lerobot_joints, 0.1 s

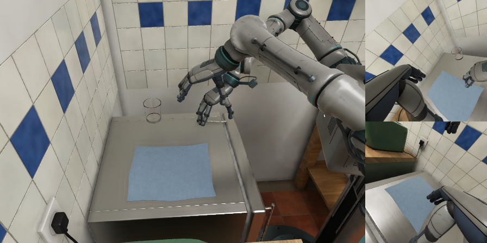R joints 133 43 53 119 -71 -43 53, 487 -16 1013, -8 12 -99, 83 56 0, 93, tips 15 -10 122, 21 103 119, 4 105 123, -13 105 119, -28 102 98. L joints 154 44 56 106 84 81 -155, 519 123 1194, 0 0 -100, -100 10 0, 93, tips 15 10 122, 21 -103 119, 4 -105 123, -13 -106 119, -28 -102 98. Torso joints 792. Camera 420 744 1609, 19 -76 -62, -97 -23 -2
{"right_j1.pos": 133.4, "right_j2.pos": 42.5, "right_j3.pos": 53.2, "right_j4.pos": 119.0, "right_j5.pos": -71.1, "right_j6.pos": -43.2, "right_j7.pos": 52.9, "right_grip.pos": 100, "right_thumb_x.pos": 14.9, "right_thumb_y.pos": -9.8, "right_thumb_z.pos": 122.0, "right_index_x.pos": 21.3, "right_index_y.pos": 103.4, "right_index_z.pos": 119.0, "right_middle_x.pos": 4.0, "right_middle_y.pos": 105.1, "right_middle_z.pos": 122.9, "right_ring_x.pos": -12.5, "right_ring_y.pos": 105.4, "right_ring_z.pos": 119.4, "right_little_x.pos": -28.4, "right_little_y.pos": 101.5, "right_little_z.pos": 98.4, "left_j1.pos": 153.6, "left_j2.pos": 43.9, "left_j3.pos": 55.9, "left_j4.pos": 105.9, "left_j5.pos": 84.0, "left_j6.pos": 81.0, "left_j7.pos": -154.5, "left_grip.pos": 100, "left_thumb_x.pos": 14.9, "left_thumb_y.pos": 9.8, "left_thumb_z.pos": 122.0, "left_index_x.pos": 21.3, "left_index_y.pos": -103.4, "left_index_z.pos": 119.1, "left_middle_x.pos": 3.9, "left_middle_y.pos": -104.9, "left_middle_z.pos": 122.9, "left_ring_x.pos": -12.6, "left_ring_y.pos": -105.6, "left_ring_z.pos": 119.4, "left_little_x.pos": -28.4, "left_little_y.pos": -101.5, "left_little_z.pos": 98.4, "t1.pos": 792.4}

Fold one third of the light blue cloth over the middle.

{"right_j1.pos": 133.1, "right_j2.pos": 41.9, "right_j3.pos": 53.3, "right_j4.pos": 118.4, "right_j5.pos": -75.8, "right_j6.pos": -49.3, "right_j7.pos": 63.6, "right_grip.pos": 100, "right_thumb_x.pos": 14.8, "right_thumb_y.pos": -9.7, "right_thumb_z.pos": 122.0, "right_index_x.pos": 21.3, "right_index_y.pos": 103.4, "right_index_z.pos": 119.1, "right_middle_x.pos": 3.9, "right_middle_y.pos": 105.1, "right_middle_z.pos": 122.9, "right_ring_x.pos": -12.6, "right_ring_y.pos": 105.3, "right_ring_z.pos": 119.5, "right_little_x.pos": -28.4, "right_little_y.pos": 101.5, "right_little_z.pos": 98.4, "left_j1.pos": 153.6, "left_j2.pos": 43.9, "left_j3.pos": 55.9, "left_j4.pos": 105.9, "left_j5.pos": 84.0, "left_j6.pos": 81.0, "left_j7.pos": -154.5, "left_grip.pos": 100, "left_thumb_x.pos": 14.9, "left_thumb_y.pos": 9.8, "left_thumb_z.pos": 122.0, "left_index_x.pos": 21.3, "left_index_y.pos": -103.4, "left_index_z.pos": 119.1, "left_middle_x.pos": 3.9, "left_middle_y.pos": -104.9, "left_middle_z.pos": 122.9, "left_ring_x.pos": -12.6, "left_ring_y.pos": -105.6, "left_ring_z.pos": 119.4, "left_little_x.pos": -28.4, "left_little_y.pos": -101.5, "left_little_z.pos": 98.4, "t1.pos": 792.5}
